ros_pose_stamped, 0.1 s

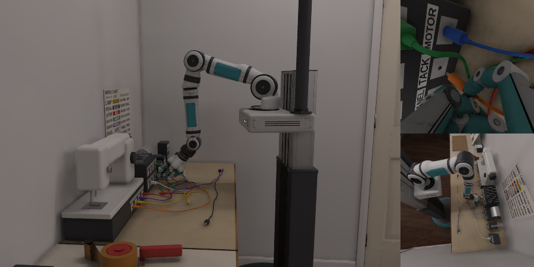R 550 -124 43, 63 -10 -77, -53 67 -52, 22, tips 0 24 113, 8 -3 133, -16 -18 81, -5 8 132, -27 -9 147. Base. Camera 384 1657 561, -1 -99 -15, -100 1 0
pose: {position: {x: 0.5496, y: -0.1242, z: 0.0431}, orientation: {x: -0.367, y: 0.867, z: -0.178, w: 0.286}}
gripper: {position: 0.0225}
thumb: {thumb_x: 0.0000, thumb_y: 0.0244, thumb_z: 0.1129}
index: {index_x: 0.0084, index_y: -0.0035, index_z: 0.1327}
middle: {middle_x: -0.0156, middle_y: -0.0183, middle_z: 0.0813}
ring: {ring_x: -0.0049, ring_y: 0.0078, ring_z: 0.1324}
little: {little_x: -0.0271, little_y: -0.0087, little_z: 0.1466}
base: {forward: 0.0000, left: 0.0000, turn_left: 0.000}

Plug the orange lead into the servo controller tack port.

pose: {position: {x: 0.5550, y: -0.1220, z: 0.0403}, orientation: {x: -0.366, y: 0.866, z: -0.178, w: 0.290}}
gripper: {position: 0.0189}
thumb: {thumb_x: 0.0000, thumb_y: 0.0283, thumb_z: 0.1067}
index: {index_x: 0.0023, index_y: 0.0014, index_z: 0.1272}
middle: {middle_x: -0.0120, middle_y: -0.0168, middle_z: 0.0934}
ring: {ring_x: 0.0001, ring_y: 0.0029, ring_z: 0.1272}
little: {little_x: -0.0272, little_y: -0.0087, little_z: 0.1466}
base: {forward: 0.0001, left: 0.0000, turn_left: 0.000}
